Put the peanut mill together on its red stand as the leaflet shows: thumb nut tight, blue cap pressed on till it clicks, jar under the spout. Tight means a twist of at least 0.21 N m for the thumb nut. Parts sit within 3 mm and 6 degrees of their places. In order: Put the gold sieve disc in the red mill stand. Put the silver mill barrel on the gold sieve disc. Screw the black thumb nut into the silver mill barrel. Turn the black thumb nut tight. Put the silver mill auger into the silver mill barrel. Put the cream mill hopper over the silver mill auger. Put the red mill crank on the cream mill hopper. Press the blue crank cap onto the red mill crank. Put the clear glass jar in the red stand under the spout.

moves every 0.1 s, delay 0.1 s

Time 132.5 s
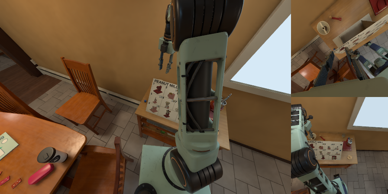C552 R529601396500600499575499433045e519516311 E505552

R504520537501492500497
R505523535501494500500
R504525532502495500500
R503528531502495500500
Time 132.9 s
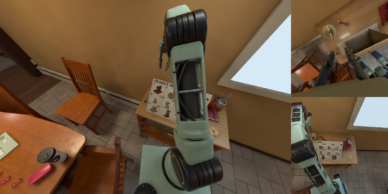C552 R531609409500600498580499440042e520525323 E505552

R503530530501496500500
R503532529501497500500
R502532527501497500500
R502533524
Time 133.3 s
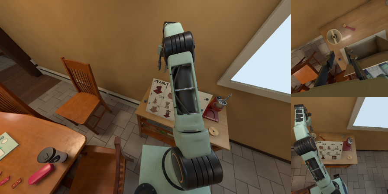C552 R532623422500600499584499446042e523540335 E505552

R502535522501498500500
R502537517
R501539514501499500500
R500540510
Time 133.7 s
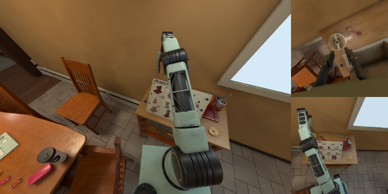C552 R533638430500600499585499448042e526557344 E505552

R500540507
R499535505
R499529503
R499520502
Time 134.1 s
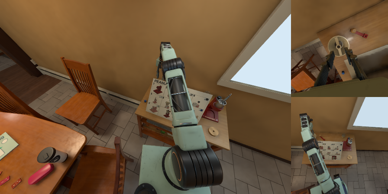C552 R533656433500600499585499448042e527571348 E505552

R500512501
R500505501
hold
hold
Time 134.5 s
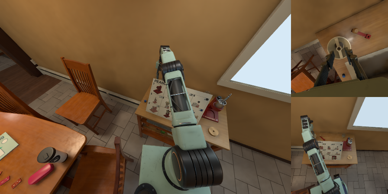C552 R533659434500600499585500448042e527572348 E505552

hold
R500504500
R500509500500500500497
R500515500
R500519501
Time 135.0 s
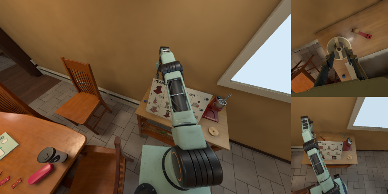C552 R533662434500600499585499448040e527573348 E505552

R500521501
R500520501
R500515501
R499510500
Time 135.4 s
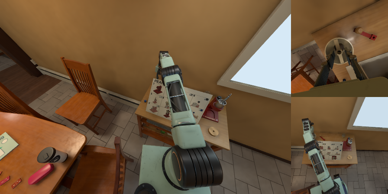C552 R533671434500600499585499448039e528579349 E505552

R500504500501499501500
R500501500
R500500500500500500500
R500500500
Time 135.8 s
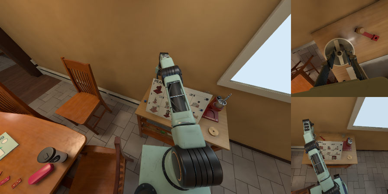C552 R532672434499600500586501449039e528580349 E505552

hold
R500499500500500500477
R500500500
hold
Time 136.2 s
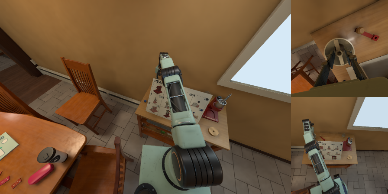C552 R532672434500600500586500449036e528580349 E505552

hold
hold
hold
hold
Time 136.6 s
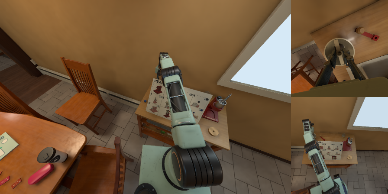C552 R532672434500600500586500449025e528581349 E505552

hold
R500495500
R500488499
R501478498
R501471496
